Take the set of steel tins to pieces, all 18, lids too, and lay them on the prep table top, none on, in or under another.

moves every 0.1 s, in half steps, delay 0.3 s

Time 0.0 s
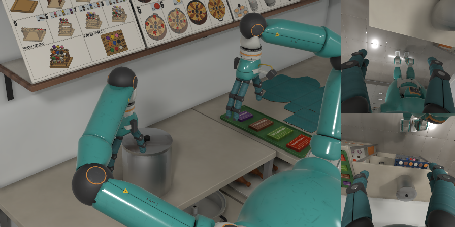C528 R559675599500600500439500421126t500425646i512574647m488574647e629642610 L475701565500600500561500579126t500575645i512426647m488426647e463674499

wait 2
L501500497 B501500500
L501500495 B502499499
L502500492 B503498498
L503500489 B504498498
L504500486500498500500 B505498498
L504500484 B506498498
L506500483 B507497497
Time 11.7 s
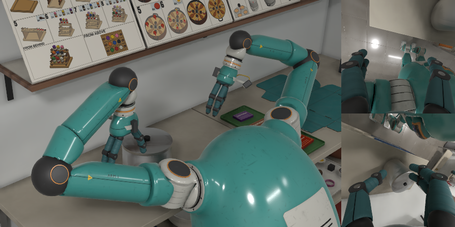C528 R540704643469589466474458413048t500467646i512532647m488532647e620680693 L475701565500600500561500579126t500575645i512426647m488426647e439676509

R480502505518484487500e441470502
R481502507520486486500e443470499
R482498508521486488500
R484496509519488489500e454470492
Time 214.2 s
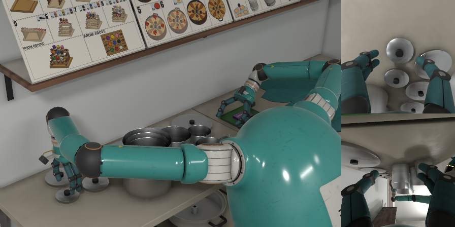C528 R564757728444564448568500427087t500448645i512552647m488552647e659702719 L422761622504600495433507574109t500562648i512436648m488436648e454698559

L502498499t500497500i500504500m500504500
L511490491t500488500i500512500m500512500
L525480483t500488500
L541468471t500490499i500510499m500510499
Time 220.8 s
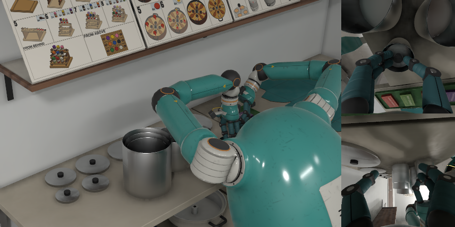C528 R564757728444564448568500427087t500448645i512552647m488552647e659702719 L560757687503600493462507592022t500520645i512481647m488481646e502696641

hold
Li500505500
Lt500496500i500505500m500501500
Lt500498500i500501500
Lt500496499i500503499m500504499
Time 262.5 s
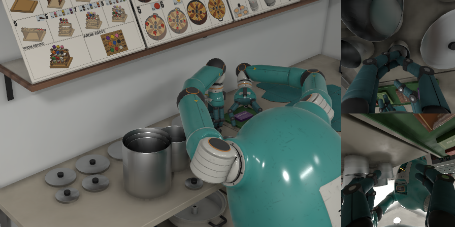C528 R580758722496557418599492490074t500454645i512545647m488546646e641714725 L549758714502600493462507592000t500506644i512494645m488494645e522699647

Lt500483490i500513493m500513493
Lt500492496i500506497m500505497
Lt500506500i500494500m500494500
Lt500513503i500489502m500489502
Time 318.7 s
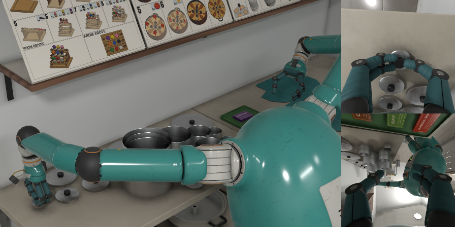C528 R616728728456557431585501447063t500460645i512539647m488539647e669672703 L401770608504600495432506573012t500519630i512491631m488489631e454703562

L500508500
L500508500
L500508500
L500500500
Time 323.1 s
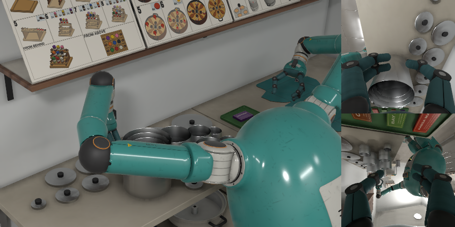C528 R616728728456557431585501447063t500460645i512539647m488539647e669672703 L460724619500600500433500574028t500523630i512478631m488478631e459683546

L571500558
L568504555
L559504549
L546504538
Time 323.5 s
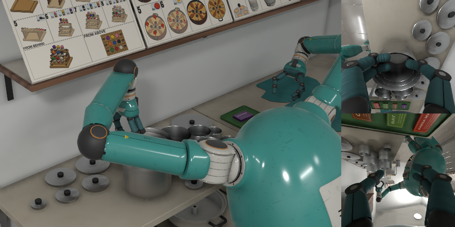C528 R616728728456557431585501447063t500460645i512539647m488539647e669672703 L476721631500600500433500574028t500523630i512478631m488478631e456683562

L532502527
L518500515
hold
hold
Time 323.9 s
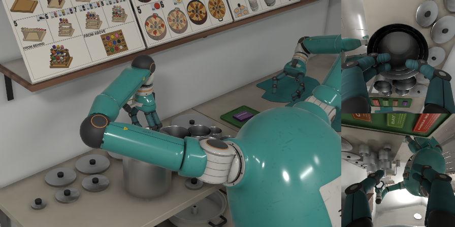C528 R616728728456557431585501447063t500460645i512539647m488539647e669672703 L486722639500600499433501574028t500523630i512478631m488478631e456683574

hold
L500510500t500509500i500491500m500491500
L501520502t500512502i500488502m500488502
L502530503e499504498
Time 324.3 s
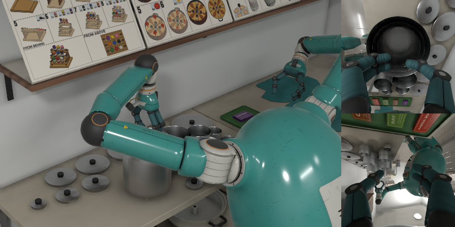C528 R616728728456557431585501447063t500460645i512539647m488539647e669672703 L487722640501600500433501574028t500523630i512478631m488478631e457683575

L502538503501500502500t500506502i500494502m500494502
L501546502
L500550500
L500550500
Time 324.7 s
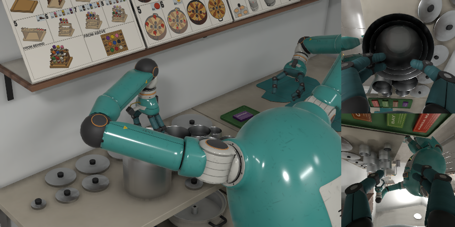C528 R616728728456557431585501447063t500460645i512539647m488539647e669672703 L487728641500600500433500574050t500535631i512467633m488467633e456684574

L500548500
L501540502
L500534500
L500526500
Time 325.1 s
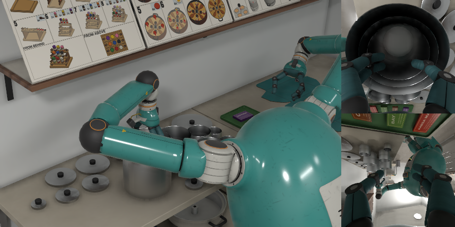C528 R616728728456557431585501447063t500460645i512539647m488539647e669672703 L488739641500600500433500574052t500535632i512466633m488466633e455689574

L500518500
L502514499i500499500m500498500
hold
Lm500496501
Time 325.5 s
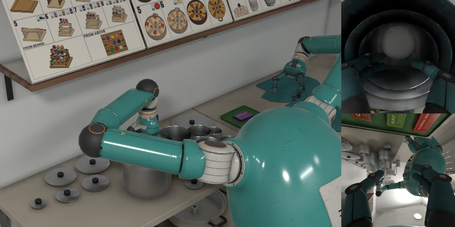C528 R616728728456557431585501447063t500460645i512539647m488539647e669672703 L488744641500600501433499574048t500533632i512467633m488468633e455691574

Lt500504501i500497501
Lt500505501m500495501
Li500496501
Lt500502501i500490500m500490500
Lt500505503i500484502m500484502
Lt500512507
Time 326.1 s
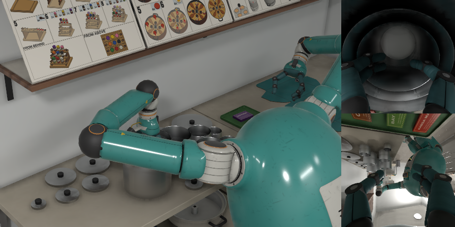C528 R616728728456557431585501447063t500460645i512539647m488539647e669672703 L488744641500600501433500574047t500533632i512468633m488468633e455692574

Lt500515507i500485502m500485502
Lt500520505i500486501m500486501
Lt500527502m500486501
Lt500528502i500487501m500487501
hold
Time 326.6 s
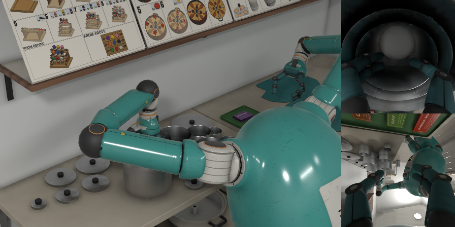C528 R616728728456557431585501447063t500460645i512539647m488539647e669672703 L487744641499600501433499574053t500533638i512463635m488464635e455692574

hold
hold
Lt500504501i500499500m500497500
Lt500502500i500504503m500501503
Li500506503m500506503
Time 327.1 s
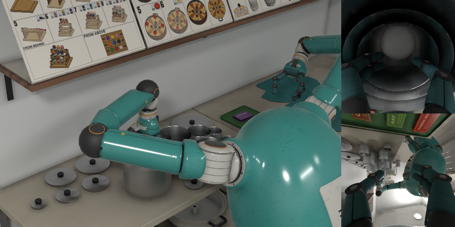C528 R616728728456557431585501447063t500460645i512539647m488539647e669672703 L488744641500600500433500574058t500540643i512464636m488465636e455692574

Lt500502500i500507504m500507504
Li500503503m500506503
Li500497501m500501503
L498500501t500501500i500495500m500495501
Lt500501500m500493500
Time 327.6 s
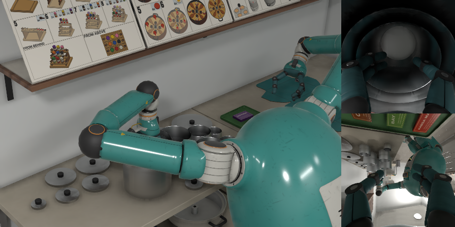C528 R616728728456557431585501447063t500460645i512539647m488539647e669672703 L488745641500600500433500574054t500541643i512470640m488471640e455692574

Lt500502500i500496499m500494499
Li500495499m500496499
Li500494499m500496499
Lt500502500i500493499m500495498
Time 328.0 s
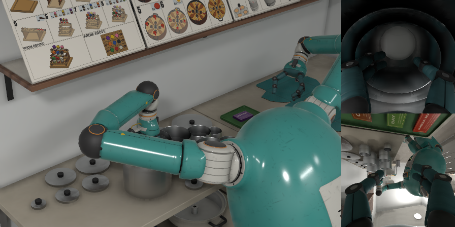C528 R616728728456557431585501447063t500460645i512539647m488539647e669672703 L488745641500600500433500574059t500542643i512466639m488466640e455692574

Lt500509501i500487499m500489499
Lt500513501i500483501m500483501
Lt500517499i500483500m500483500
Lt500523497i500483500m500483500
Lt500523497i500483500m500483500
hold
Lt500523497i500483500m500483500
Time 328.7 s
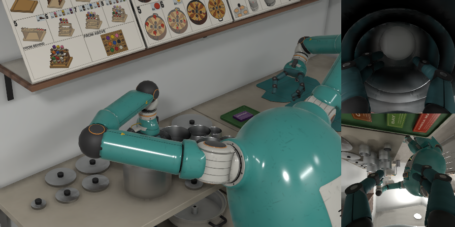C528 R616728728456557431585501447063t500460645i512539647m488539647e669672703 L488745641500600500433500574063t500542644i512462640m488462641e455692574

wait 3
L502502499
L500498500
L500494500
L500488500
L500484500
L500480500
L500478500
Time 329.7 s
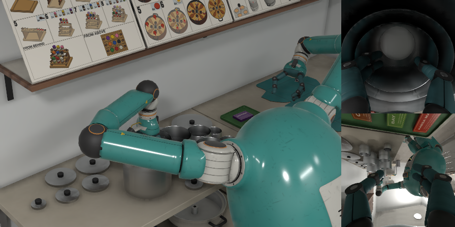C528 R616728728456557431585501447063t500460645i512539647m488539647e669672703 L488744641500600500433500574069t500545645i512459642m488459642e455691574

L500476500
L500474500
L500474500
L500478500
